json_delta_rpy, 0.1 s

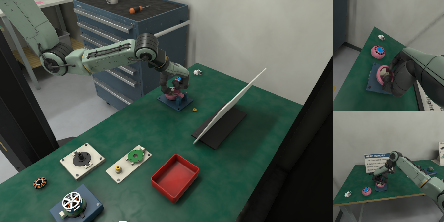R 648 67 44, 0 0 -100, 77 64 0, 8, tips 22 37 128, 24 75 131, 8 52 89, -14 48 80. Base. Camera 711 -661 569, -9 75 -66, 99 13 1

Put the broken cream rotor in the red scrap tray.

{"arm": {"position": {"x": -0.1, "y": 0.1, "z": -2.9}, "index": {"index_x": 0.2, "index_y": 1.5, "index_z": 0.6}}}
